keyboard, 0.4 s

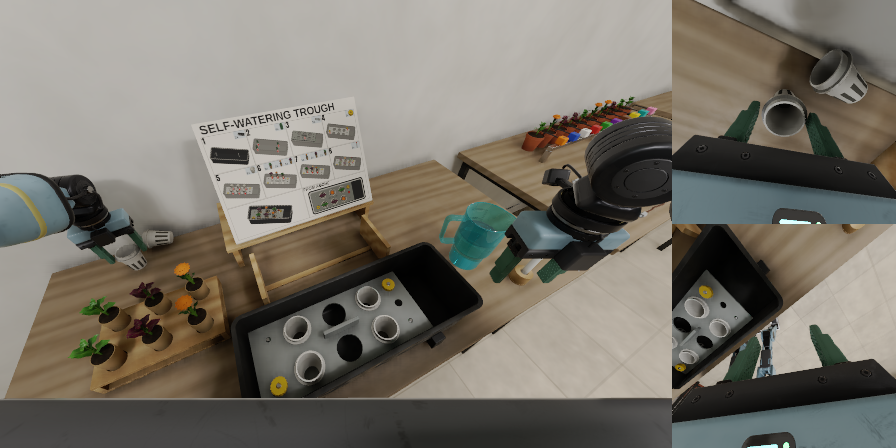R 303 341 218, 0 100 1, 100 0 0, 69. L -572 532 410, 0 100 0, 82 0 57, 65. Base. Head 0 46. Camera 1413, 0 72 70, 100 0 0

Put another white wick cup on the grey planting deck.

L> x19
